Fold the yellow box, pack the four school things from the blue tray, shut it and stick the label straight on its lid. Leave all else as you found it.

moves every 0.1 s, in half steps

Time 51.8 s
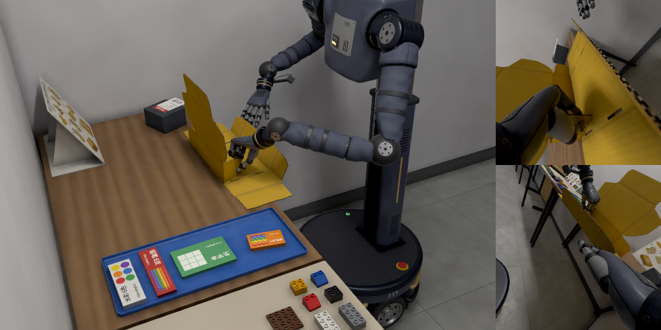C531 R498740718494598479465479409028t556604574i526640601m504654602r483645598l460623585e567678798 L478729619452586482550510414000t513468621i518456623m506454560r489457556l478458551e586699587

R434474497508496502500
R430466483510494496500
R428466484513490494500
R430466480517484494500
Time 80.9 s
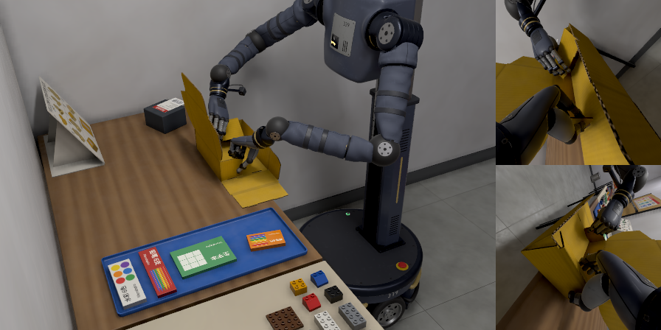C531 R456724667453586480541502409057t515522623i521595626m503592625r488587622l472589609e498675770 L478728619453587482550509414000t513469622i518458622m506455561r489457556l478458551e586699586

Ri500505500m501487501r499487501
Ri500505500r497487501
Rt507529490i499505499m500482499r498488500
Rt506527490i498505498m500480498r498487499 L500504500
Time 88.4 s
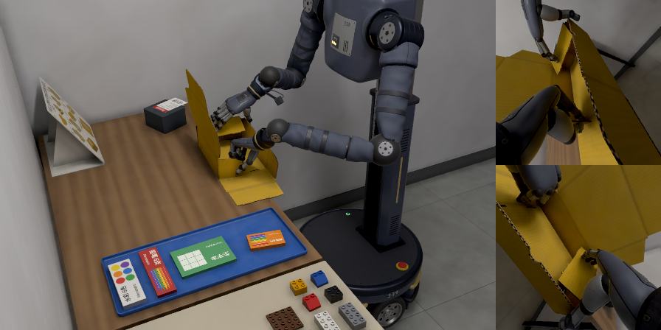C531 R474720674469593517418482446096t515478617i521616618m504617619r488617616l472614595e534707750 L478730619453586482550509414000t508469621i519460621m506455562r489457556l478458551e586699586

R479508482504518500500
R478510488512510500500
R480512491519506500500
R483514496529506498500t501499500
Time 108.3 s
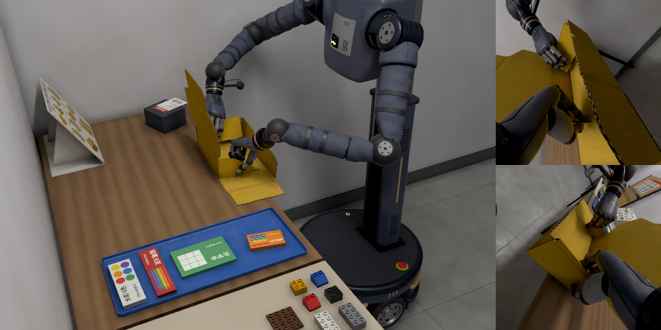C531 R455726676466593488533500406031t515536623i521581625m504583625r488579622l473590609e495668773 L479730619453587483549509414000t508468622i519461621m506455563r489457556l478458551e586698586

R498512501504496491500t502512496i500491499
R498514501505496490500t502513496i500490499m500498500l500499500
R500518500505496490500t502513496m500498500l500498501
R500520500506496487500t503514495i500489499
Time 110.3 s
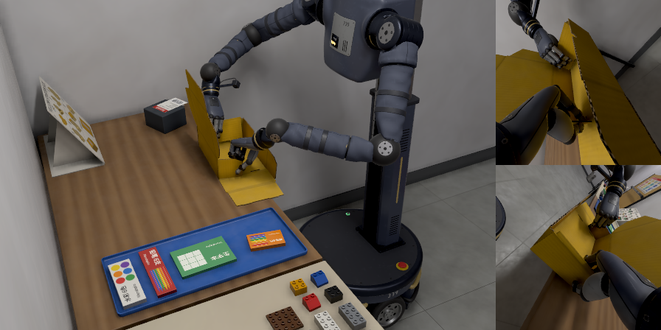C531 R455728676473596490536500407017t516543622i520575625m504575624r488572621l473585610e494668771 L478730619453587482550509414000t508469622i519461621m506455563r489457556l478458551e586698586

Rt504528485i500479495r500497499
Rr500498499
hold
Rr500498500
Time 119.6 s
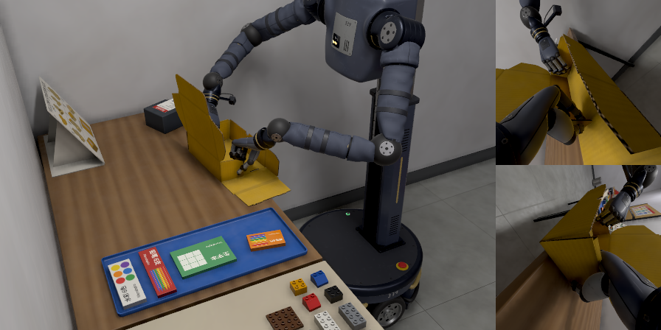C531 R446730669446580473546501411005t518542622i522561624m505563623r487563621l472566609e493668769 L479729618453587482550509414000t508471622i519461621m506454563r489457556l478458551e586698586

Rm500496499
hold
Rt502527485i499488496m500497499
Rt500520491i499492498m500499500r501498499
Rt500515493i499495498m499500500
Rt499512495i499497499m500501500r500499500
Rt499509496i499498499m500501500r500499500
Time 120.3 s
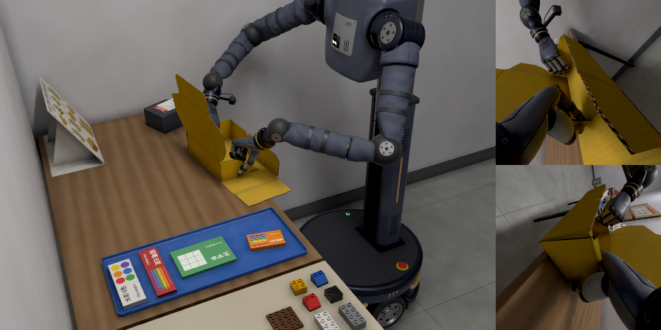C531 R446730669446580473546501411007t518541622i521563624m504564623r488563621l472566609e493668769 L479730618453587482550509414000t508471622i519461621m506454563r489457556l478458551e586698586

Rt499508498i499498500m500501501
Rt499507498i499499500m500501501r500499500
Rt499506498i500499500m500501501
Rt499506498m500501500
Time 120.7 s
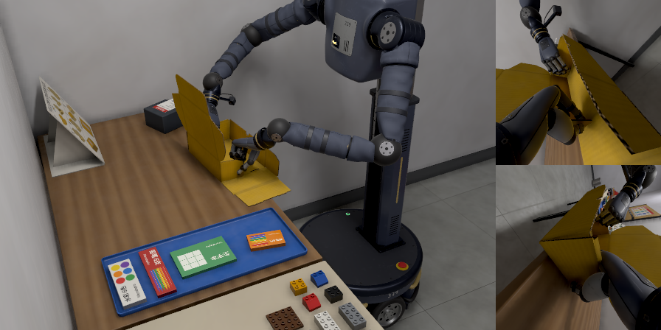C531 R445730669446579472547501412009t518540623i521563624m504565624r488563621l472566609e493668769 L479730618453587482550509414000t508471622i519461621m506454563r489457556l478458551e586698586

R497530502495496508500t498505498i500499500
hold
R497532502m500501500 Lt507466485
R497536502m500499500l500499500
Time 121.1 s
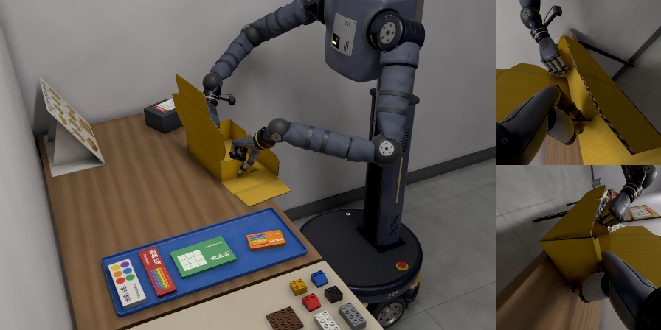C531 R445730668446579472547500412011t517539623i521563625m504566624r488563621l472566609e493668769 L479729618453587482550509414000t508471622i519461621m506454563r489457556l478458551e586698586

R497540502
Rm500499500
hold
hold
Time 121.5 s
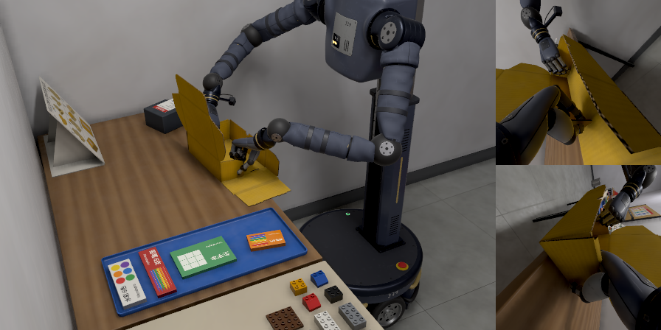C531 R446731668446579472547500412010t516539623i521563624m504565624r488563621l472565609e493668768 L479729618453587482550509414000t508471622i519461621m506454563r489457556l478458551e586698586

R498534504t501515494i500494498m500498499r500498499
R496528505t502528487i500488496m500494498r500496499
R498522504t504533482i500484494m500492497
R498518504m500494498r500496499
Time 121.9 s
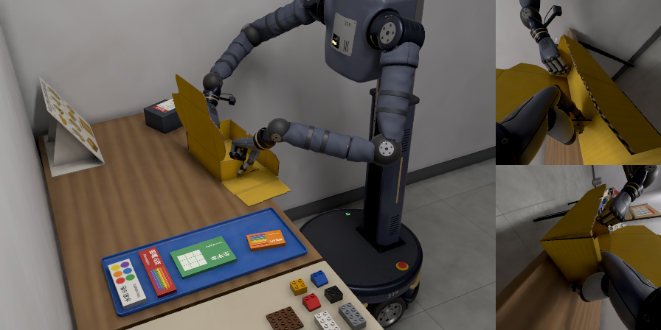C531 R445730669446579473546501411004t517541622i521560624m504561623r487562621l472565609e493668769 L479730618454587482550509414000t508471622i519461621m506454563r489457556l478458551e586698586

R498512501t504533481i499486494m500495498l500498500
R498508501
R498506501m500495498
Rr501496499
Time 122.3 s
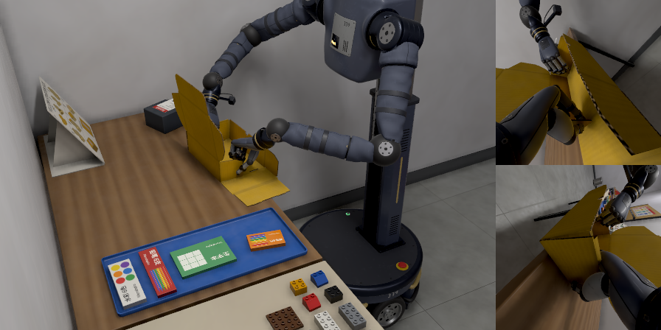C531 R445730669445579473547502412004t517542623i521560624m504561623r488561621l472563609e493668769 L479730618454587482550509414000t508471622i519461621m506454563r489457556l478458551e586698586

hold
hold
R500508500
hold
Rt503533481
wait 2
R500514500
R500522500
R500526500
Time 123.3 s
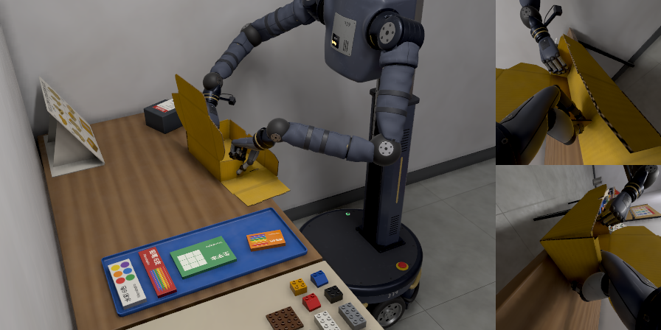C531 R445730669445579473546502411004t517542623i521560623m504561623r488561621l472563609e493668769 L479729618454587482550509414000t508471622i519461621m506454563r489457556l478458551e586698586

R501532502 Lt506466485
hold
R501532502
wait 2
Rt502526486i499489496m500497499
Rt501520491i500493498m500499500r500497499
Rt501516493i500495499m500500501r500498499
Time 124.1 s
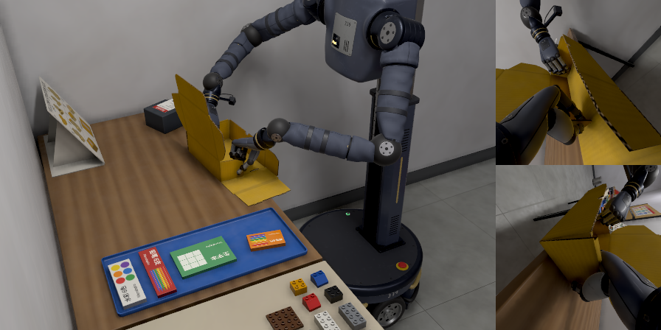C531 R445730669445579473546502411004t517541623i521560624m504561623r488561621l472563609e493668769 L479729618454587482550509414000t508471622i519461621m506454563r489457556l478458551e586698586

Rt500513494i500497499m500501500
Rt500512495i500498499m500501500r500499500
Rt500510496m500501500
Rt500509497i500499500
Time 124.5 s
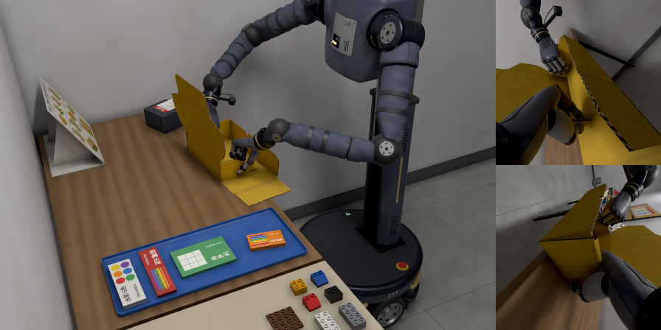C531 R445730669445579473546501411007t516540623i521560624m504563624r488561622l472563609e493668769 L479730618454587482550509414000t508471622i519461621m506454563r489457556l478458551e586698586

hold
Rt500508497i499500500m500501500
Rt500508498m500501501
R499532503
R499538503t500507498
R499542503i501500500
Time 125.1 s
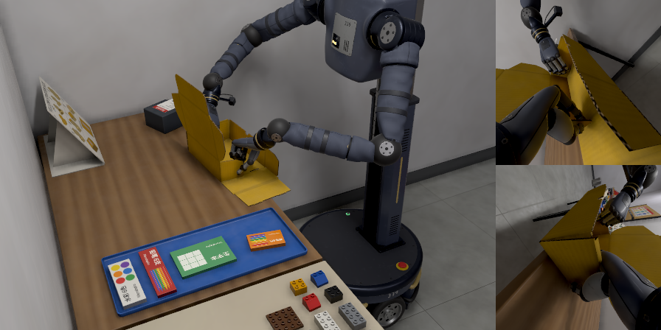C531 R445731669446579472546501411008t516539624i520561624m504564625r488561621l472563609e493669769 L479730618453587482550509414000t508471622i519461621m506454563r489457556l478458551e586698586

hold
hold
hold
R500536504t500505498i500501500m500501500r500501500l500501500
R499534503t500495500i500506501m500505500r500506500l500506501
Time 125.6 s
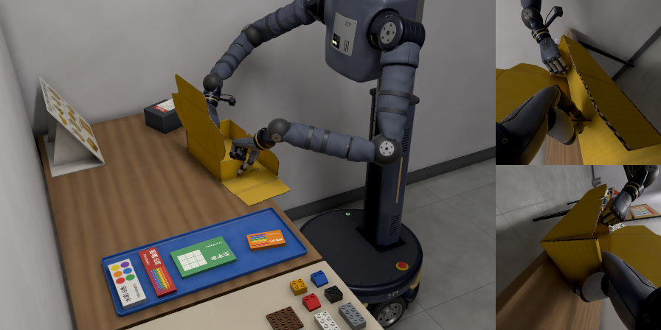C531 R445731668446579472546501411009t515538624i521561624m504564625r488561621l472563609e493669768 L479730618453587482550509414000t508471622i519461621m506454563r489457556l478458551e586698586

R499530503t500485501i500512502m500509501r500508500l500512501 Li505524483
R499528503t500482501i500512502m500509501r500511500l500512500
R498524504t500484501i500508501r500509500
R498522504t500492500i500506500m500503500l501504499
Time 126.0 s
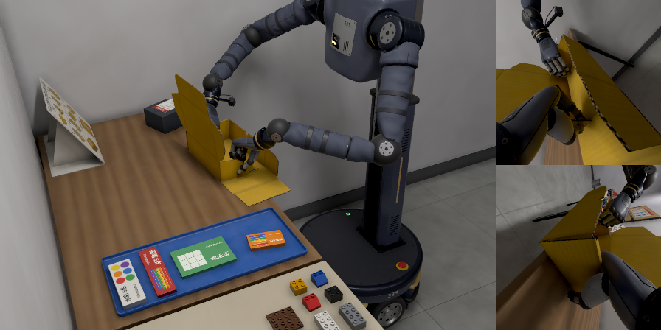C531 R445731668446579471547500412038t515521625i521573626m504573626r488573622l472576609e493669768 L479730618454587482550509414000t508470622i519461621m506454563r489457556l478458551e586698586

R498520504
R499518506
R499516506i500499500
R498514504
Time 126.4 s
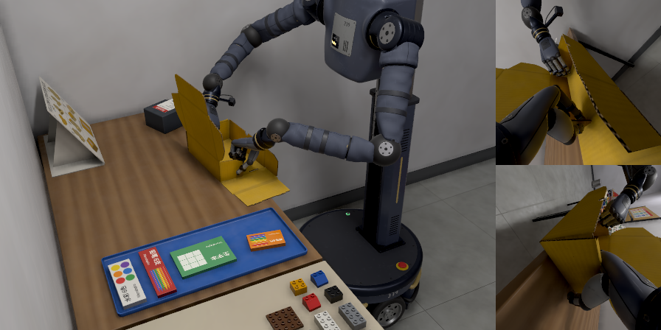C531 R445731668445579471548500412040t515519624i521575625m504574625r488575621l473577609e493669769 L479730618454587482550509414000t508470622i519461621m506454563r489457556l478458551e586698586

R498510504
R499508506
R499504503
R500500500
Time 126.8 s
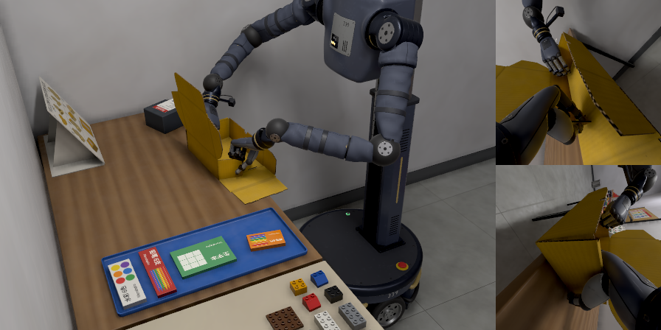C531 R445731669445578470548500412040t515519624i521574625m504574625r488575621l473577609e494669770 L478730619454587482550509414000t507469622i519461621m506455563r489457556l478458551e586698586

R500498500
R498494501
R497494499
R499494498
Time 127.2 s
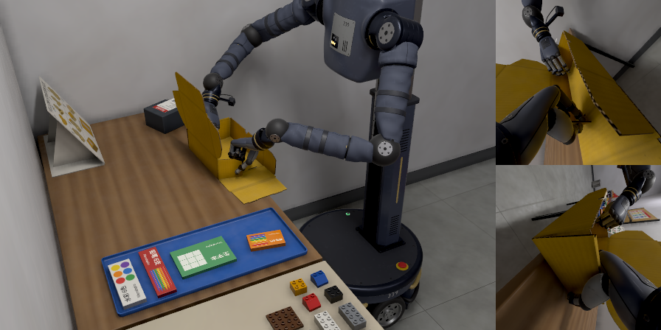C531 R445730669444577470548500412040t515519624i521574625m504574625r488575621l473577609e494669770 L478730619454587482550509414000t506469621i519461621m506455563r489457556l478458551e586698586

hold
R500492500
R500458500e492476510
R499420498e487460518
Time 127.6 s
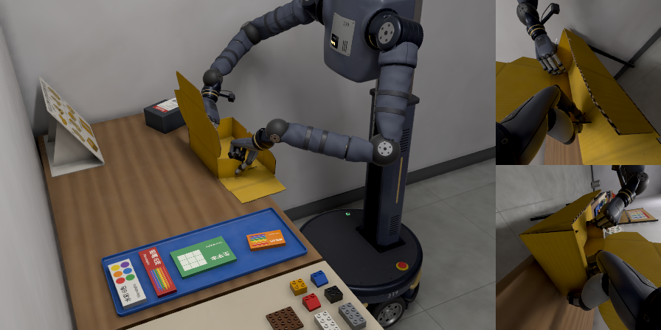C531 R445721669444577470548500412041t515518625i521574625m504574625r488575621l473577609e493664772 L478730619453587483550509414000t506468621i519461621m506455563r489457556l478458551e586698586

R499402498e487456518
R501406494501502497500t499502500
R510440486504516481500
R520478480508530464500
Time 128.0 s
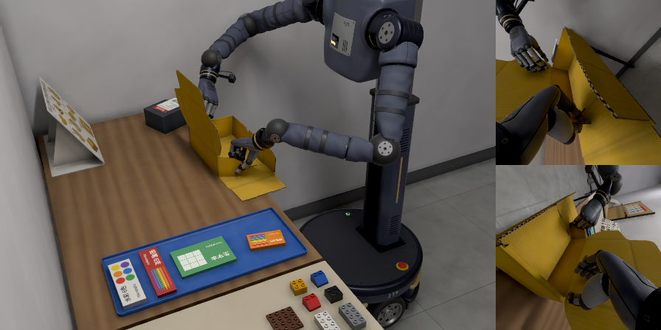C531 R447708667449583476541498409040t515519625i521574625m504574625r488574621l473577609e490659773 L478730619453587483550509414000t506467621i519462621m506455563r489457556l478458551e586698586

R526496474508536457500
R527498476509536454500
R526496478509536454500 Lt510469486i505522484
R526496478510536456500
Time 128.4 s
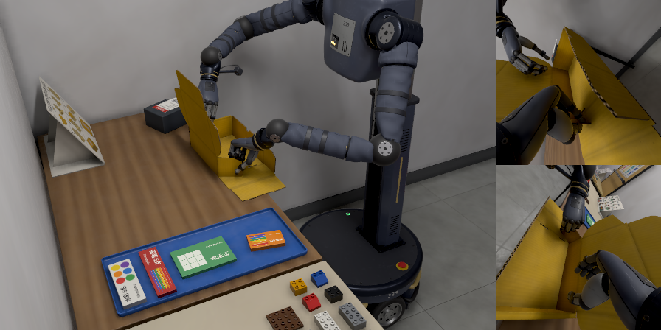C531 R454707663476597492514496401039t515520625i521574625m504574625r488574621l473577609e487659765 L478730619453587483549509414000t506467621i519462621m506455563r489457556l478458551e586698586

R524498478510536456500
R525506477508536457500
R533534462506524472500
R540562451502510489500
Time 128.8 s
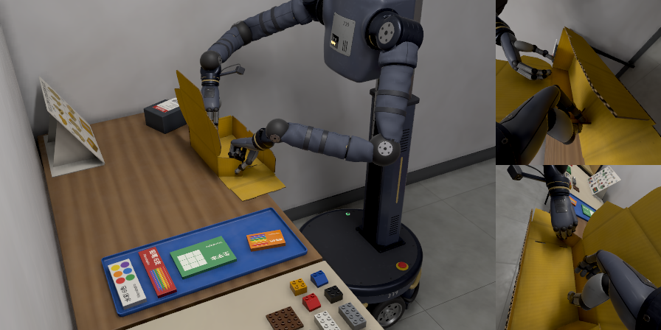C531 R461712656500600501492501400039t515520625i521574625m504574625r488574621l473577609e484662757 L478730619453587483549509414000t506468621i519462621m506455563r489457556l478458550e586698586

R534570457
R519566471e505526475
R509558485
R504552495
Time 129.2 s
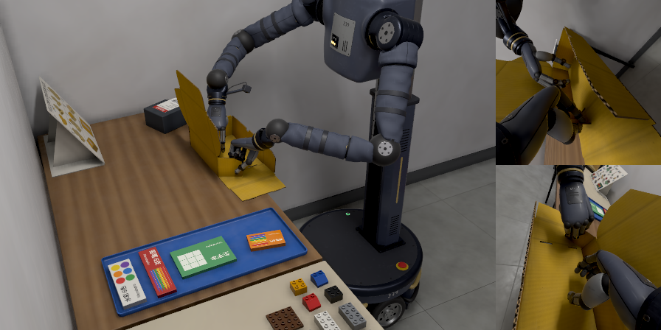C531 R465726651500600501492501400039t515520625i521574625m504574625r488574621l473577609e485668751 L478730619453587483549509414000t506468621i519462621m506455563r489457556l478458550e586698586

R502544499 Lt511469486
R500534500
R500526500500500500500
R501520502
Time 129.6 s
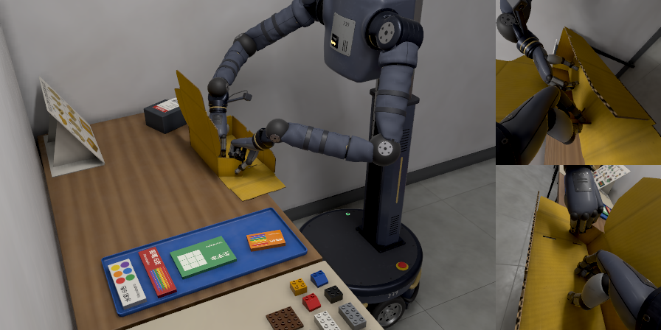C531 R466732650500600500492500400039t515519624i521573625m504574625r488574621l473577609e487671750 L478730619453587483549509414000t506468621i519462621m506455563r489457556l478458550e586698586

R499516503
Rt501500500
Ri500502500
hold
Lt509475491i503517489
Rm500502500 L500500500t503491498i501506497
Ri500503501 L500498500t500501500i500499500
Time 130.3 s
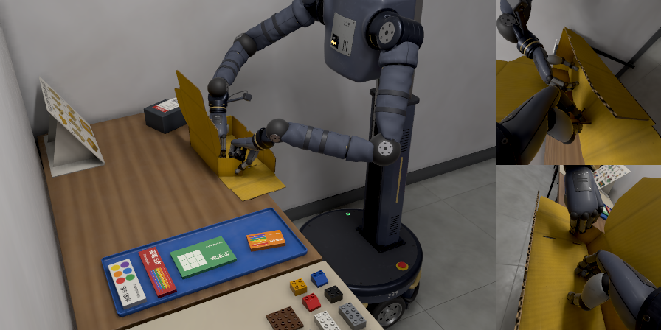C531 R465732650500600500492500400039t515519624i521573625m504574625r488574621l473577609e487671749 L479730619453587483549509414000t506468621i519461621m506455563r489457556l478458551e586698586

Lt500502500i500499501
Rm500501501 L499488498t500503500i499498501
L501450502t501504500i500497501
Ri499504501m500499500 L503416498501498497500t506512502i497476502m500501505r500501502l501501503
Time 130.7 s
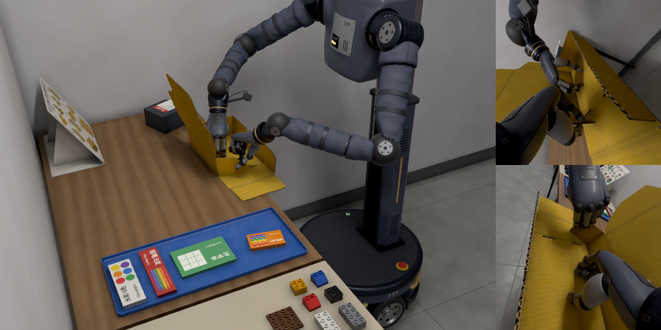C531 R465732650500600500492500400040t515519624i521573625m504575625r488574621l473577609e487672750 L479722619453587483549509414001t506472621i518458622m506455563r489457556l478458551e586697585

L510414475505492490500t508518502i497469502m500501506r500502506
L517432444511486476500t507513502i497472502m500500506r500501504l501502506
Ri500505500 L520462413518480465500t504505501i498484500m500500502l500501503
L522488389520474457500t502497501m500500502r501502504
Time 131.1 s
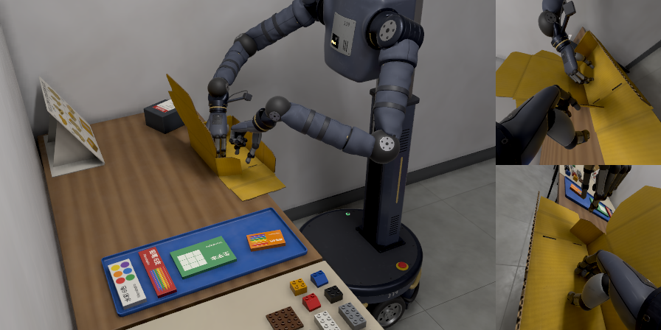C531 R466732650500600500492500400039t515519624i521573625m504574625r488574621l473577609e487672750 L485710605473595487561506421030t513486624i515427625m506456569r490458561l478461556e583691577

L523504381522470453500t502494500i500498500m500501505l500500502
L523516391521472455500t501495500
L516552425514480470500t501497500r500500502e500494496
L510582463506490484500l501500502
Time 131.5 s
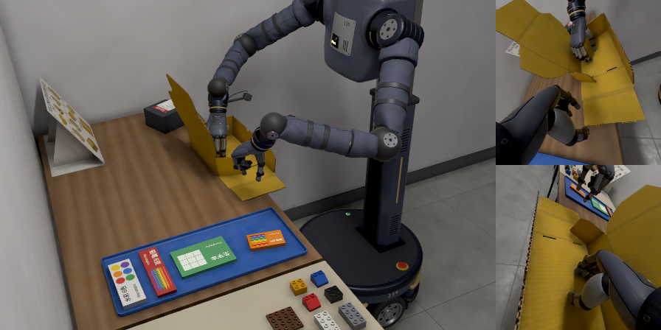C531 R465732650500600500492500400040t515519624i521574625m504574625r488574621l473577609e487671749 L491718586501600498575498433025t515481624i515426625m506457574r490461565l478461558e582685571

Rt501500500i500505501 L506566487
Lr500499501
Rm500501501 Ll500500501
L498502501
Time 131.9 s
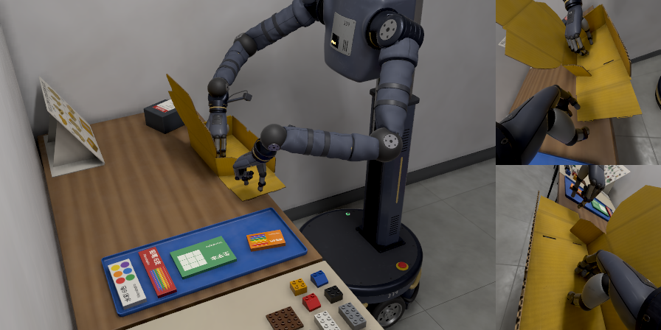C531 R465732650500600500492500400040t515519624i521574625m504574625r488574621l473577609e487671749 L491723585502600498575497434024t515481624i515426625m506457574r490460566l479461559e583687573

hold
hold
Rt501500501 L496502498
L494502499
hold
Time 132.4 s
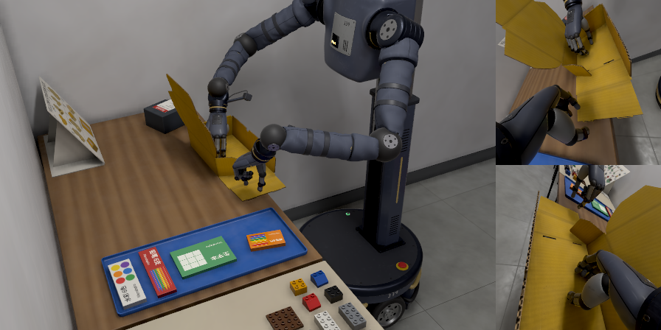C531 R465732650500600500492500400040t515520625i521575625m504574625r488574621l473577609e487671750 L491723585502600498575497434024t515481624i515426625m506457574r490460566l479461559e583687573

Ri500504501
hold
Rt501499500
Lt504498501i500496500m500500502
Lt529484498i501481499m499501515r500501505l500500501
Lt549463486i504458492m497472545r498491534l499500516
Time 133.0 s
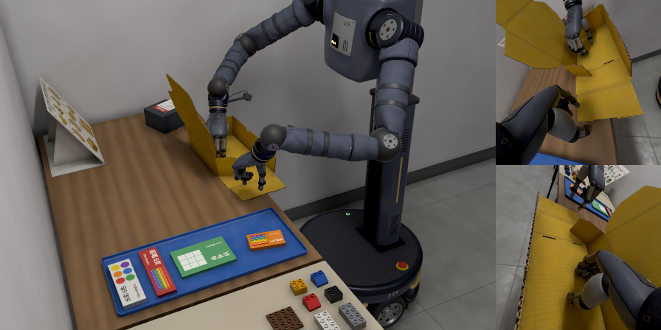C531 R465732650500600500492500400040t515519625i521575626m504574625r488574621l473577609e487671750 L491723585502600498575497434022t531474625i516415625m506458583r490460569l479461560e583687573

Ri500504501 Lt549444468i507440476m497419545r494449554l492479540
Lt522435456i509451474m499398517r492404532l482436537
Lt495447461i508473481m501420488r494404498l481420511
Rt501500500m500501500 Lt485469478i505491491l487441491
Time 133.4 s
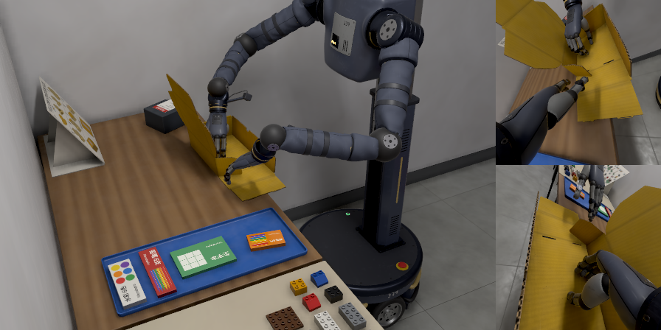C531 R465732650500600499492499400040t515519625i521574626m504574626r488574621l473577609e487671750 L491723586502600498575497434030t566403578i525359600m504357611r482366608l461394598e583687573

Ri500504500 Lt487488492i502497496m500489491l497472483
Lt493496499i501498497m500493494r500495494l500491492
L505510511499498498500t496498499m500495495r500498498l500495495
Rt501500500 L515524535497498495500t498499500m500496496
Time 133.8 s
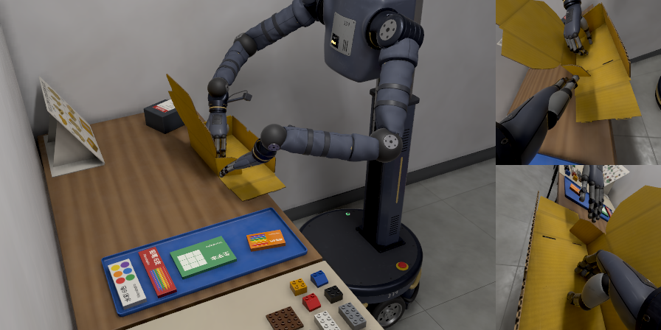C531 R465732650500600500492500400041t515519624i521574625m504575625r488574621l473577609e487671750 L492725587503600497575496435029t556396574i527357597m504348603r482355597l460378586e583688573

L519526556496496493500
Rm500499500 L516516566497496495500
L508502568494494494500
L499492569492490491500
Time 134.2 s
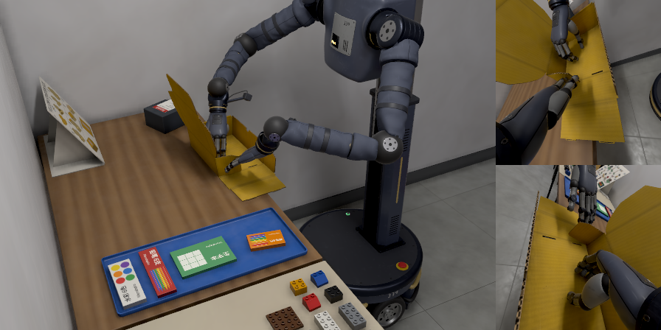C531 R465732650500600500492500400041t515519624i521574625m504575625r488574621l473577609e487671750 L495727602508599493578490438029t556396575i526357597m504346602r482355597l460377585e585691577

L490486570492482488500
L483486570492472488500i500500501
L477490567494466490500i500500501
L468494561496464493500i500500501
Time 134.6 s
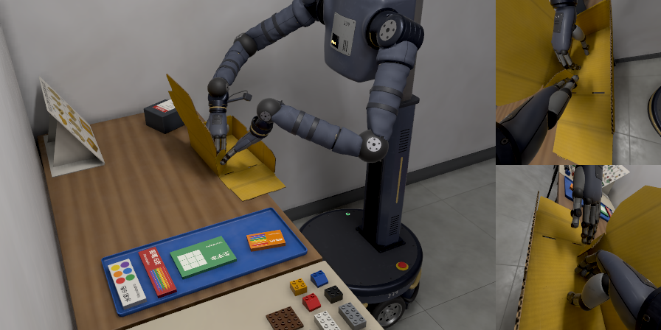C531 R465732650500600500492500400041t515519624i521574625m504575625r488574621l473577609e487671750 L492724616518598491588480457029t555396575i527356597m504348603r482355597l460377585e577694584

L466498550498468497500i500499499m501499498
Ri499503500 L469500537499474498500i500498498
L472502523500482500500
Ri500502500 L475504509r499497496
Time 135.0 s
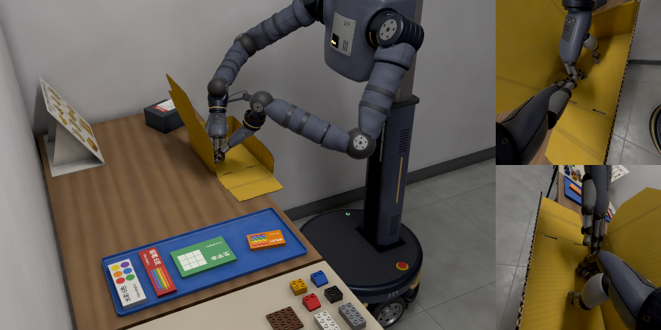C531 R465732650500600500492500400040t515520624i520576625m504574625r488574621l473577609e487671750 L486724624520598494594479473030t555396575i527356596m505347602r484359602l460377585e570696592

R504516502t501499500 L482504502r498496495
Lm500501502
Ri502499501 L494502499501500497500m499499500r497495494
Rt502498501m500501500
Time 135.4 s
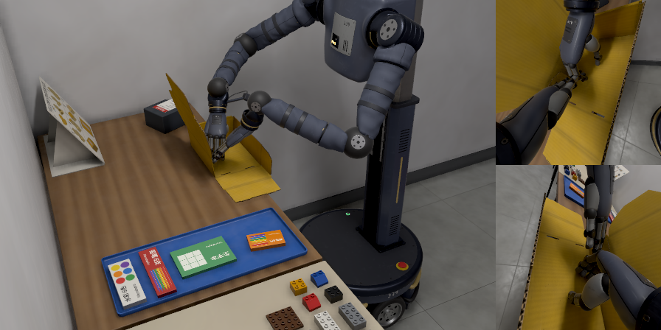C531 R465732650499600500491499400040t514520624i520576625m504574625r488574621l473577609e487671749 L485724624520598494594479474029t555396575i527356596m505347603r484359601l460377585e568696593

Lr497494494
Ri502498500 L509504480500514500500m499500499r497494493
L533504451500536500500m499500500r497493493
Rt502497500 L544502420502546503500m500500499r497493492
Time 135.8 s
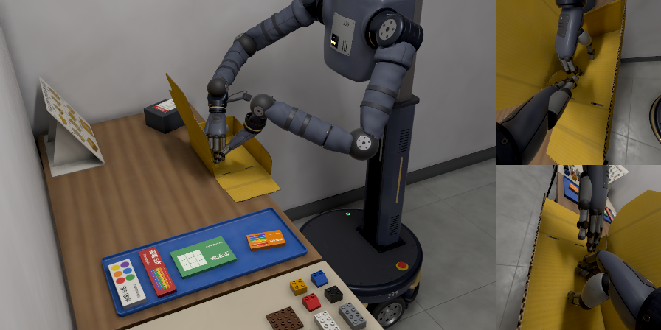C531 R465732650500600500491500400040t515520624i521576626m504575625r488574621l473577609e487671749 L489724617518598491589479458029t555396575i527356596m504347603r481353595l460377585e571695588

Ri501497500 L541502398506544506500
L544506394509538511500r500501501
L556510405511528514500r502503504e589486450
Ri500498500 L576518430514516517500r502503504e613496466
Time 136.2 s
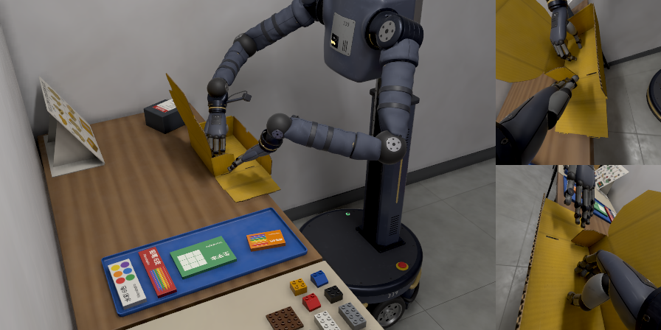C531 R465732650500600499491499400041t515519624i522575626m504575625r488574621l473577609e487671749 L500726597507600494577491437030t555396575i527356596m504347602r481355598l460377585e587690575

L596526457517502520500
L607528479518492521500r501500500
Rt502499501 L611526491518490521500r500501500
L606522510514490517500
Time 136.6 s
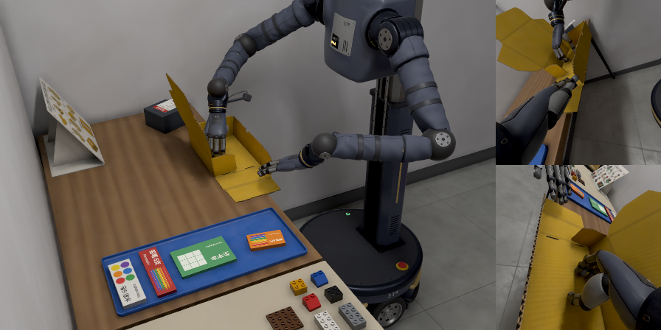C531 R465732650500600499492499400041t515519624i521575625m504575625r488574621l473577609e487672749 L523731593490599507579512440030t555396575i527356596m504347602r483358601l460377585e619688573

Ri500497500 L599520539509490511500r500501500e623474528
L574516571505494504500r500496495e587490539
L539512598e544516546
L512506585500498500500
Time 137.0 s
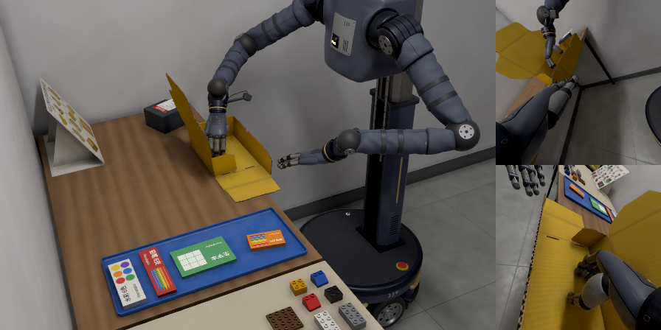C531 R465732650500600500492500400040t514520625i521575626m504575625r488574621l473577609e487671749 L535734610486599509581517444030t555396575i527356596m504347602r483358601l460377585e638686581

L501502542
L499500510r500501500
Lr499498497
Rt503498500 Lr500501500
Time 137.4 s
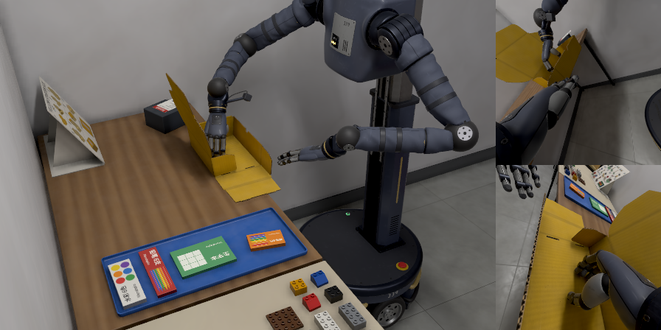C531 R465732650500600500492500400040t514519625i521574626m504575625r488574621l473577609e487671749 L536734613485599509581517444030t555396575i527356596m504347602r483360603l460377585e639688584

Lr499495494
hold
L500500500
Ri501497499
hold
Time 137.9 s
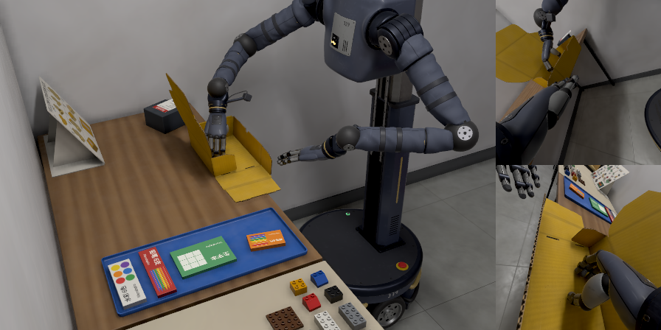C531 R465732650500600499492499400041t514519624i521574625m504575625r488574621l473577609e487672749 L536734613486599509581517444030t555396575i527356596m504347602r482358601l460377585e639688584

Lr500501500
hold
Rt504498501i499501500 L494500499r500497496
Ri499502501 L473498487498504497500
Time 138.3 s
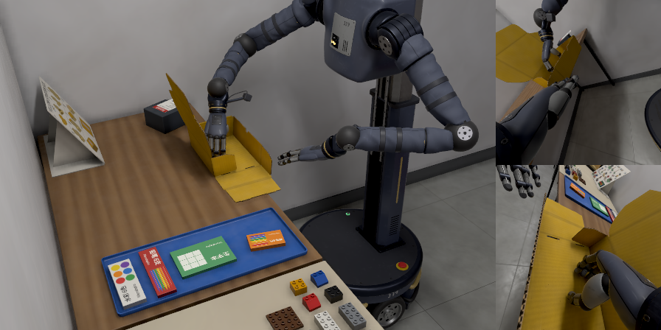C531 R465732650500600500492500400039t514520624i522572625m504575625r488574621l473577609e487671749 L535734613486599509581517444030t555396575i527356596m504347602r483361604l460377585e639688584

Rm500499501 L447494472496508493500
Rt504497501i500502501 L435492465494510490500
L433490467492510488500
Rt504497501i500503501 L433486474491514489500r499496495
